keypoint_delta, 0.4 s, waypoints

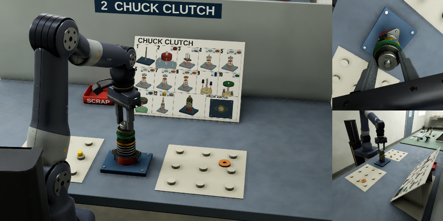R -132 856 1519, 0 100 0, -67 0 74, 41. Base. Camera 1012, 0 47 88, 100 0 0

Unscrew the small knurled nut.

R500500500450500485550500515 B500500500
